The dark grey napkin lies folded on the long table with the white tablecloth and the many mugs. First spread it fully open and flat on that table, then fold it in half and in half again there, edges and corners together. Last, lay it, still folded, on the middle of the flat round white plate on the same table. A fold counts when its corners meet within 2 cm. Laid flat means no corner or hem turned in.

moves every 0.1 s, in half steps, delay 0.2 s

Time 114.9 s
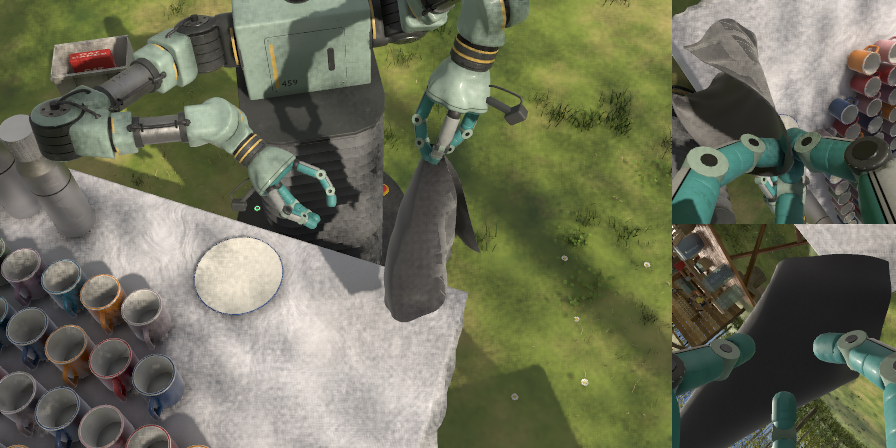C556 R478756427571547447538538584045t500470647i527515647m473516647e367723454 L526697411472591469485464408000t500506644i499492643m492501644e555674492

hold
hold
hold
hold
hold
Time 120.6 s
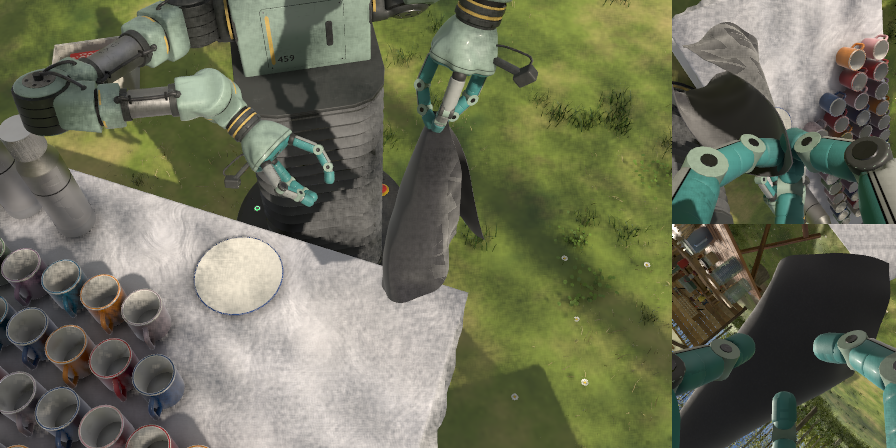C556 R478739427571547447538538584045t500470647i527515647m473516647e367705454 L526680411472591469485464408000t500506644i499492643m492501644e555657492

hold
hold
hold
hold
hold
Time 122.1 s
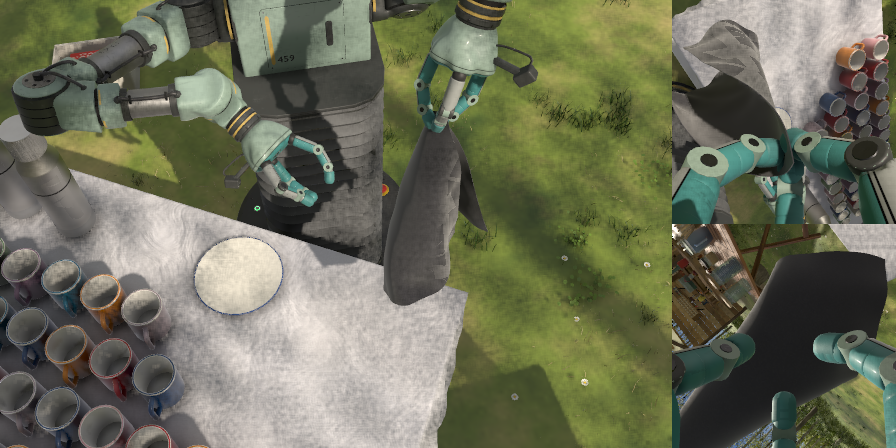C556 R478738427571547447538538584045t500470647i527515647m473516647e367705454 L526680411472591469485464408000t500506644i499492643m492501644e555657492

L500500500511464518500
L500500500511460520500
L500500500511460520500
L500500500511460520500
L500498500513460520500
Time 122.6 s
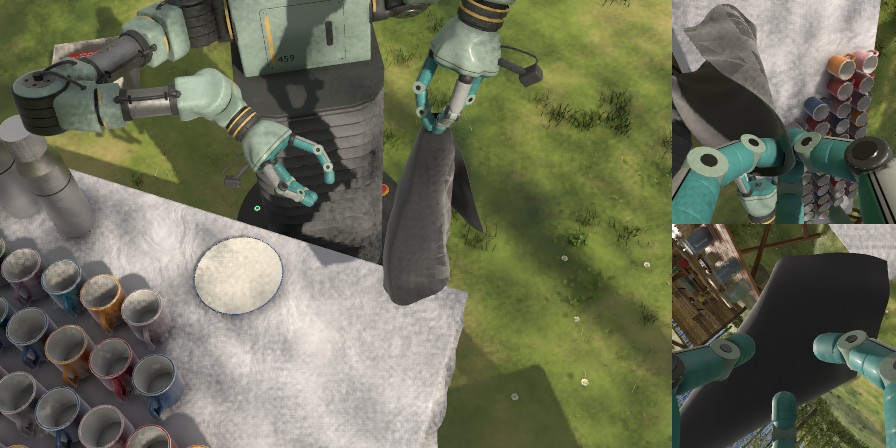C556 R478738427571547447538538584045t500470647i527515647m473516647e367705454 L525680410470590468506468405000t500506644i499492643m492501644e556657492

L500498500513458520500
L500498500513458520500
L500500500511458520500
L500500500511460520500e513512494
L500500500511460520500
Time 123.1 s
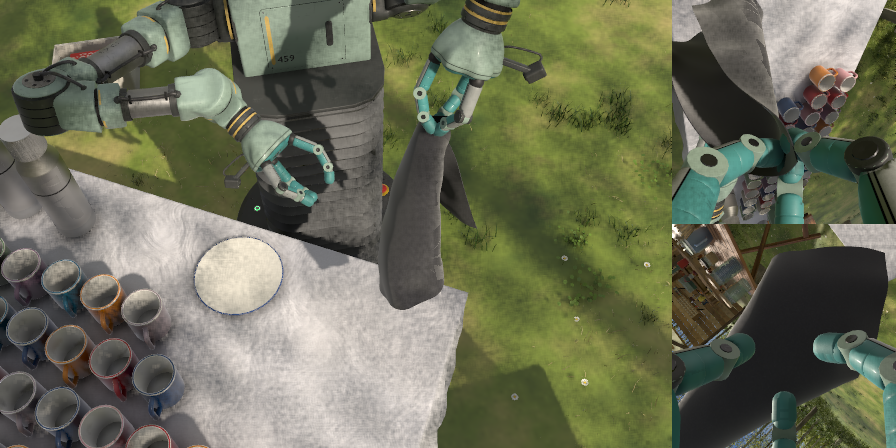C556 R478738427571547447538538584045t500470647i527515647m473516647e367705454 L525680409467588466537479409000t500506644i499492643m492501644e557658492

L500500500511460520500
L500500500513460520500
L500498500513460520500
L500498500512460522500
L498498500512460522500
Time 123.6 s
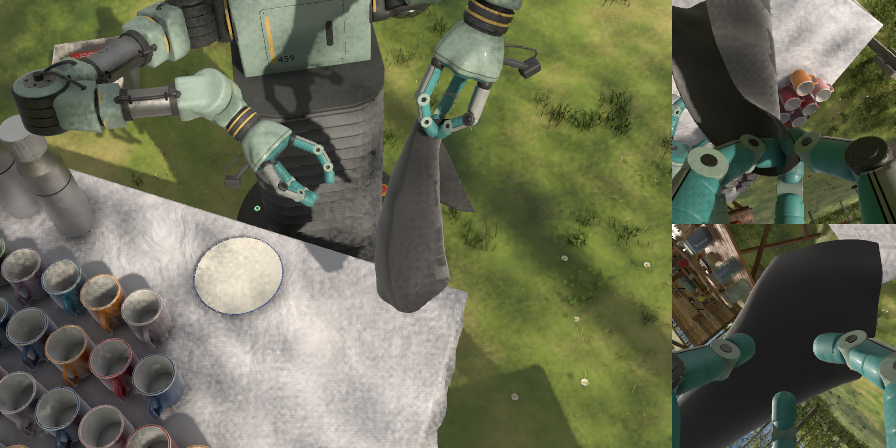C556 R478739427571547447538538584045t500470647i527515647m473516647e367705454 L525681409464586464563493423000t500506644i499492643m492501644e560659493

L500500500512460522500
L498500500514462525500
L500500500514462525500
L500500500514464525500
L500500502514464525500
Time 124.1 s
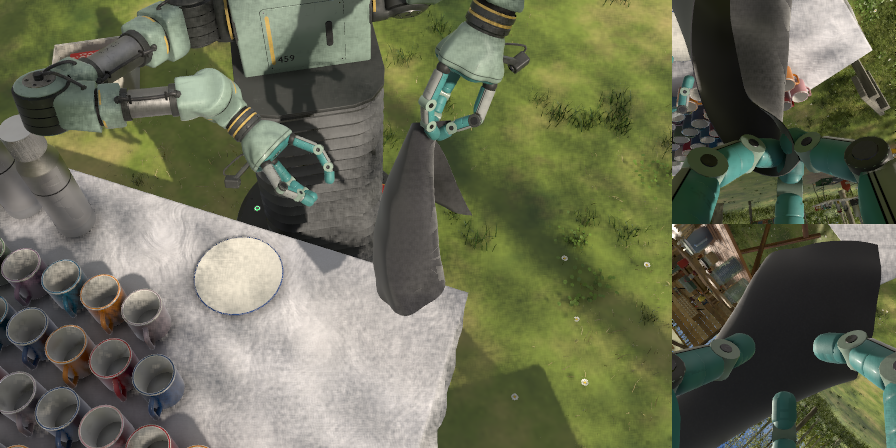C556 R478738427571547447538538584045t500470647i527515647m473516647e367705454 L525681408461583461581511443000t500506644i499492643m492501644e562659494

L498500502514464525500
L498500502514462527500
L498500500514462527500
L500500500514462525500
L500500500514464525500
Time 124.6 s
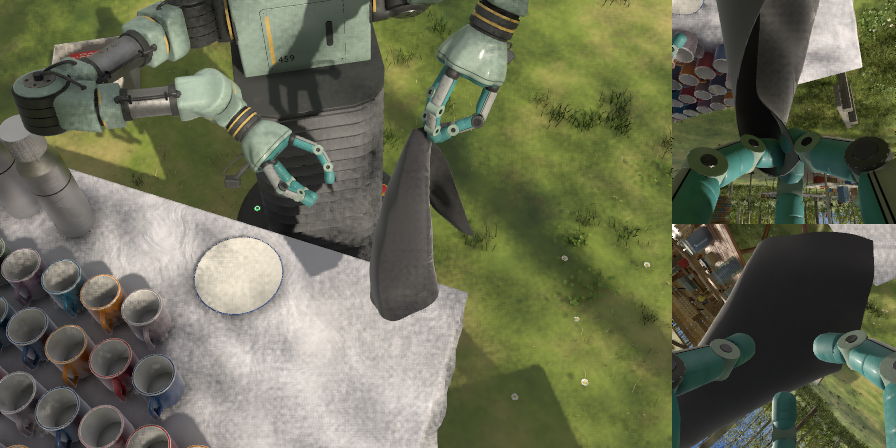C556 R478738427571547447538538584045t500470647i527515647m473516647e367705454 L525681407457580458589531468000t500506644i498492643m492501644e565660495

L498500500514464525500
L498500500514464525500
L498500500514462525500
L498500502514462525500
L500500502512464524500e514508502
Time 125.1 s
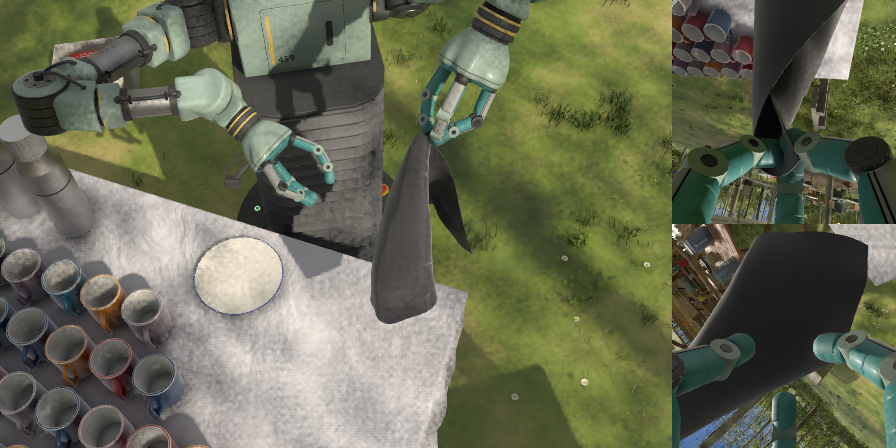C556 R478738427571547447538538584045t500470647i527515647m473516647e367705454 L524682406454577455587549495000t500506644i498492643m492501644e568661497

L500498502509476518500
L500498502
hold
hold
hold
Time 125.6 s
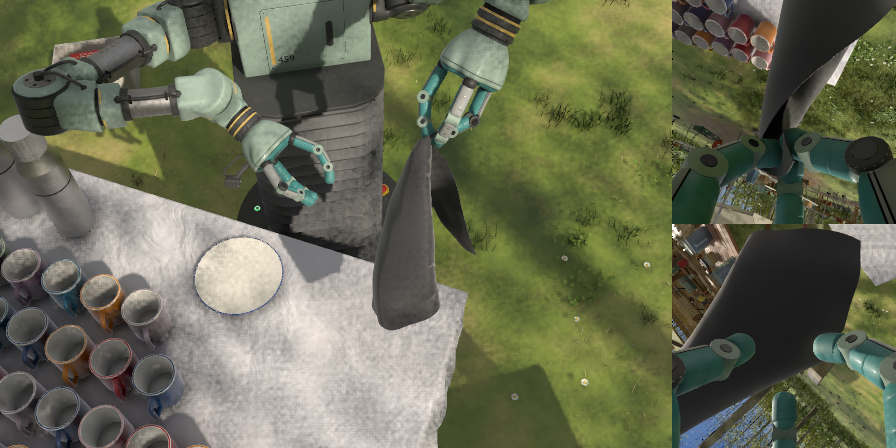C556 R478738427571547447538538584045t500470647i527515647m473516647e367705454 L524682406454574452579559514000t500506644i498492643m492501644e570661499

hold
hold
hold
L500498502500498500500
hold
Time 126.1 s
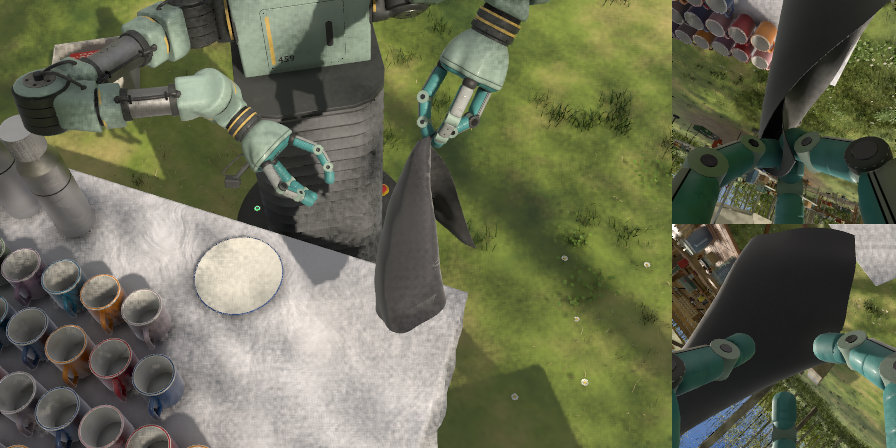C556 R478738427571547447538538584045t500470647i527515647m473516647e367705454 L524682406454574452579559514000t500506644i498492643m492501644e570661499

hold
hold
hold
hold
hold
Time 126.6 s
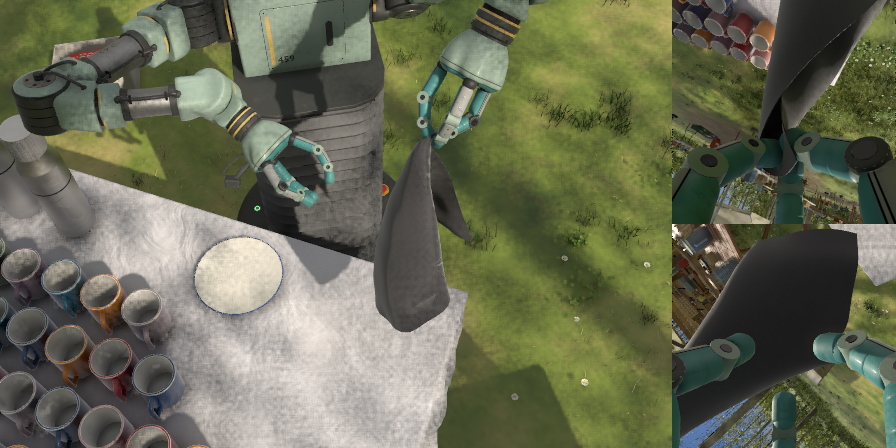C556 R478738427571547447538538584045t500470647i527515647m473516647e367705454 L524682406454574451579559515000t500506644i498492643m492501644e570661499

hold
hold
hold
hold
hold
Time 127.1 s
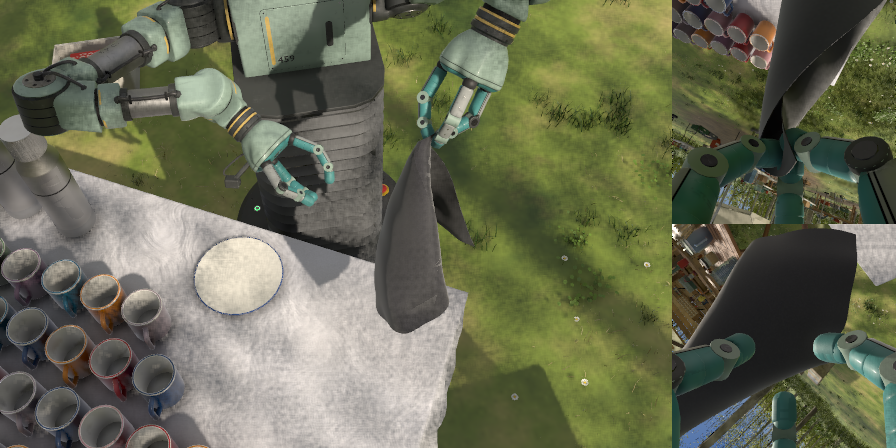C556 R478738427571547447538538584045t500470647i527515647m473516647e367705454 L524682406454574451579559515000t500506644i498492643m492501644e570661499

hold
hold
hold
hold
hold
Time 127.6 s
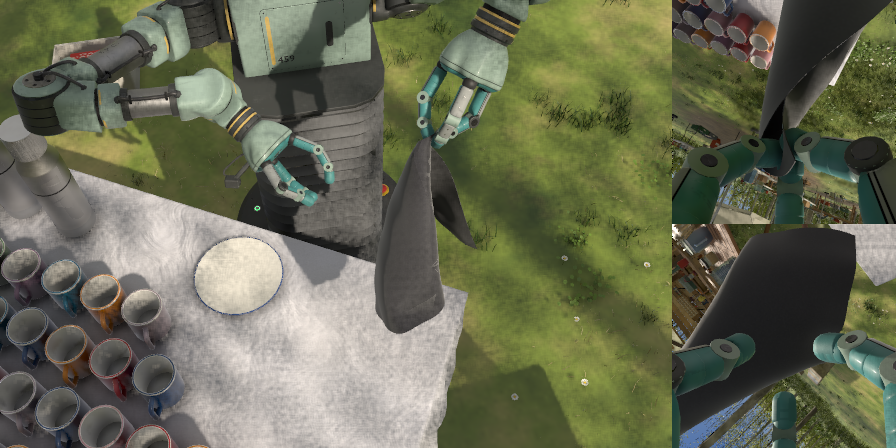C556 R478738427571547447538538584045t500470647i527515647m473516647e367705454 L524682406454574451579559515000t500506644i498492643m492501644e570661499

hold
hold
hold
hold
hold
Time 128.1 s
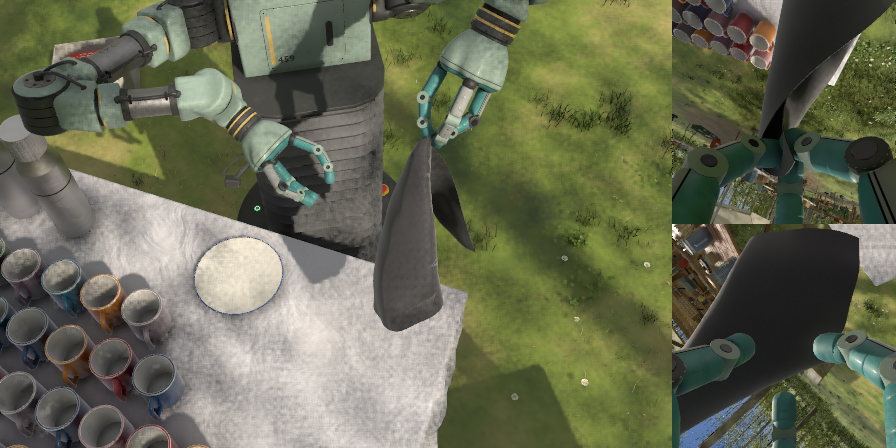C556 R478738427571547447538538584045t500470647i527515647m473516647e367705454 L524682406454574451579559515000t500506644i498492643m492501644e570661499

hold
hold
R462502496506500511500t500498500i501501500m499500500 L528504517497512493500
R424508491514502523500t500497500i502501500m498501500e449468546 L554512529494524487500
R393512486519502532500e436458564 L578518540491532480500
R385514486523502534500e438460566 L584520543490536478500
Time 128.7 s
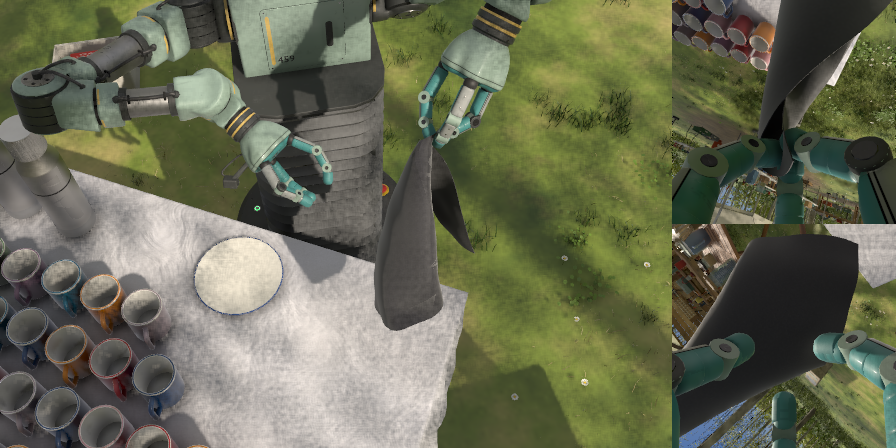C556 R476739426569549448537537585046t500469647i527516647m473516647e366705455 L526682406454575452581558512000t500506644i498492643m492501644e571661499

R385516486523502534500e447470560 L588520543490536478500
R383516484523502534500e458476554 L588522541492538478500
R383516484522502536500 L588522541492538478500
R385518486522502536500 L586522541492538476500
R396520490524502537500 L586522543490536476500e537530510
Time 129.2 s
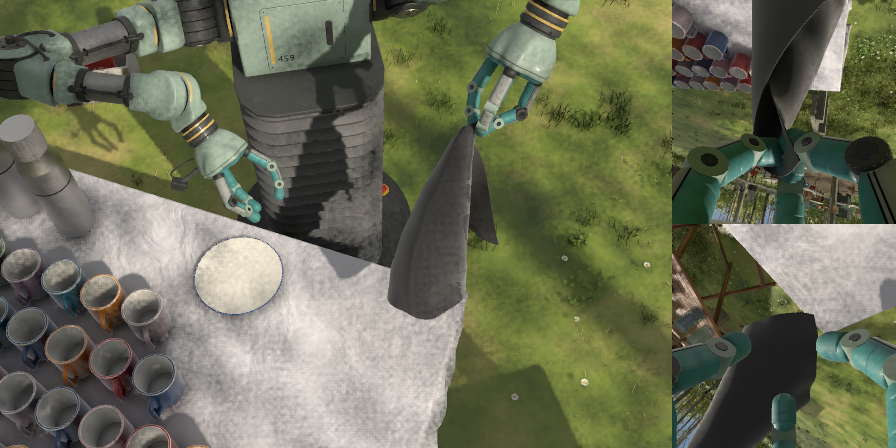C556 R452743423554571456531532589050t500467647i528516647m471517647e353698468 L543687415454578459588545487000t500506644i499493643m492501644e580666504

R407522496525502535500 L586522543490536476500
R415524500523502534500 L586522543492536478500
R419526500523502534500 L586524543492538478500
R421526501523502534500 L582526540492538476500e524524512
R421526501523502534500 L576532539490538476500e529528511
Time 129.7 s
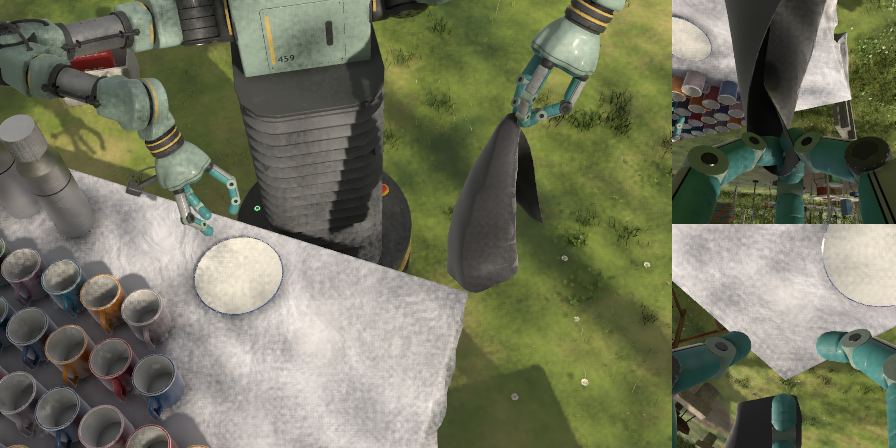C556 R431749421534588468525524594050t500467647i528516647m471517647e349696474 L561692423457583465588530462000t500506644i500493643m492501644e588671508

R421528501523502534500 L565550534492540476500e527532507
R425526499521502532500 L556566528494542479500e525532506
R445518501516502523500 L545584522497542479500
R469508501508500514500 L539592519497544479500
L536598516497544479500
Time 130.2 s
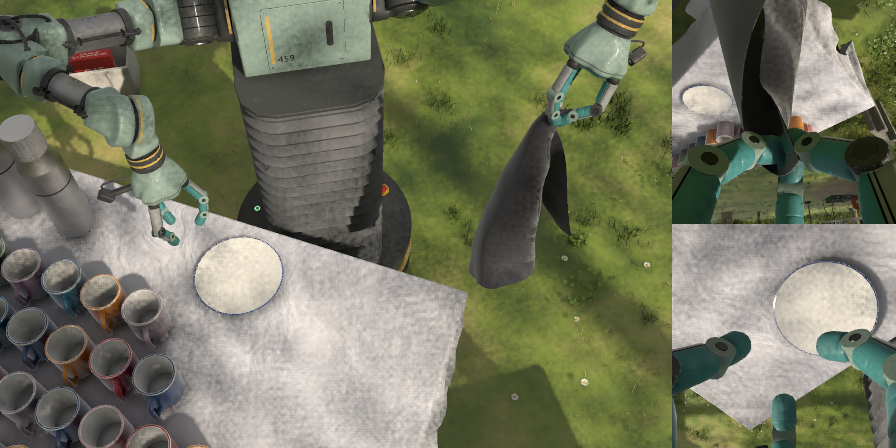C556 R415755421512598482521515597050t500467647i528516647m471517647e350693474 L576702430461588471577513438000t500506644i500494643m492501644e594677512

L535598518495544479500e529550497
L533598518495544479500
L533598518495544479500
L534598516497544479500
L534600516497544479500
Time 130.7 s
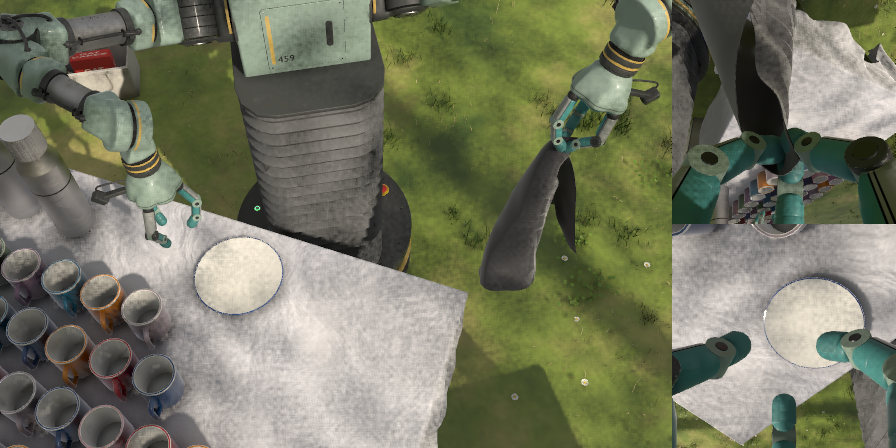C556 R412756421509598485521513597050t500467647i528516647m471517647e351692473 L583722433467592480556502417000t500506644i500494643m492501644e600685513

L532600516497544479500
L526602515495542481500
L518604511497536483500e519554497
L509606508498530487500
L500610502498526489500
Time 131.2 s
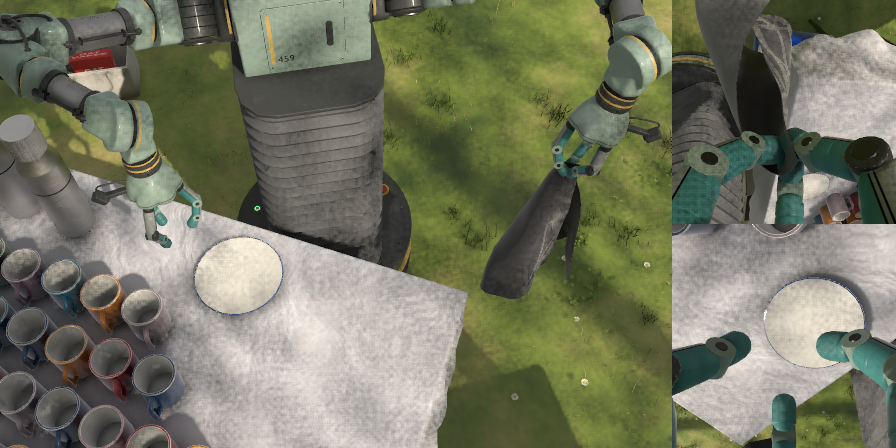C556 R412756421509598484521513597050t500467647i528516647m471517647e351692473 L590743436475596487528494404000t500506644i500494643m492501644e604694514

L494612499497526491500
L490612498497524493500
L490612498499524494500
L490612498499524494500
L490614498499524492500
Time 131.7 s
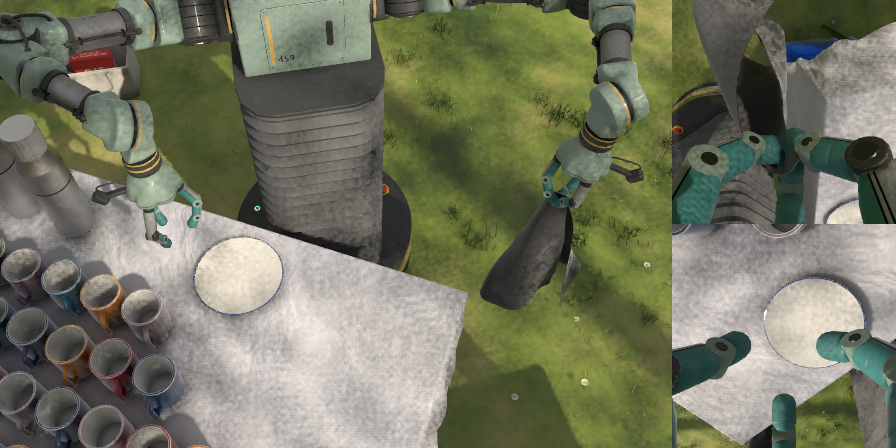C556 R412756421509598484521513597050t500467647i528516647m471517647e351692473 L590767436480597490509492401000t500506644i500494643m492501644e607704513

L490614498497524491500
L490608498497522491500
L492576501499518496500
L494540501498510498500
L498510502
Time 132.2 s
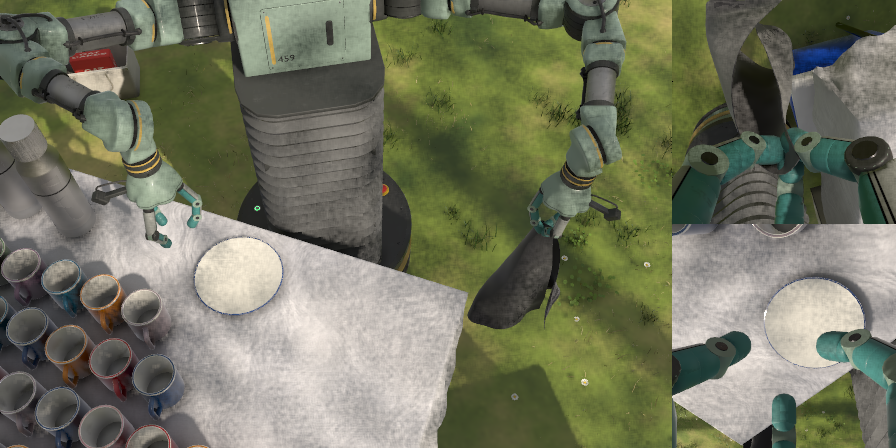C556 R412756421509598484521513597050t500467647i528516647m471517647e351692473 L589790435484598493492491401000t500506644i500494643m492501644e607714508

hold
hold
hold
hold
hold
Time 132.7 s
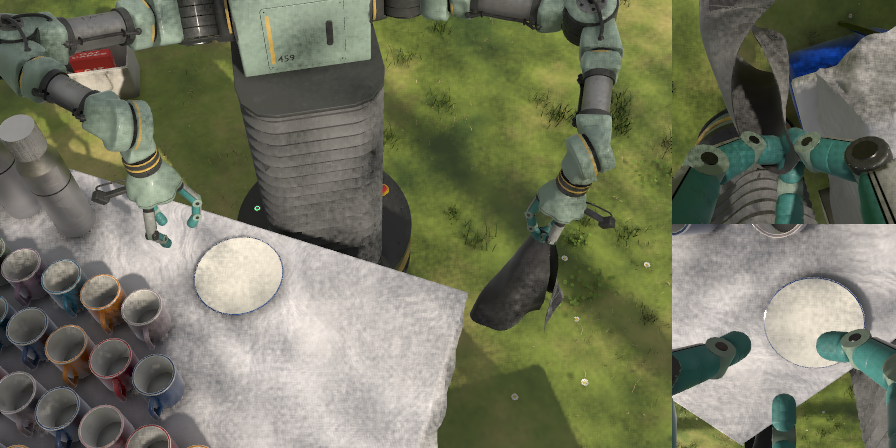C556 R412756421509598484521514597050t500467647i528516647m471517647e351692473 L588793435484598493489491401000t500506644i500494643m492501644e607716507

L498496502
hold
hold
hold
hold
